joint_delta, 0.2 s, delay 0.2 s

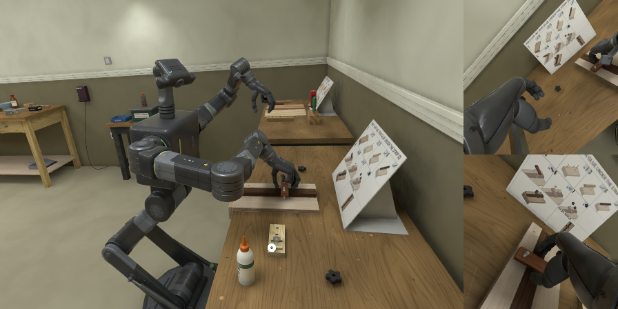R joints 89 16 -86 106 48 -89 83, 482 32 920, 2 0 -100, 100 9 2, 47, tips 15 15 125, 24 77 126, 6 77 125, -10 40 66, -21 39 59. L joints 133 77 -80 124 99 -98 44, 349 312 1161, 0 0 -100, -100 7 0, 49, tips 15 -15 125, 23 -79 125, 6 -79 125, -10 -40 66, -21 -39 60. Torso joints 248. Base. Camera 593 -993 1466, -28 89 -37, 96 27 -7

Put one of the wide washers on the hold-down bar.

R529496533498538473482499t500501500i500500500m500499500r500500500l500500500 L500500500500500500500499t500500500i500500500r500500500l500500500 B500500500
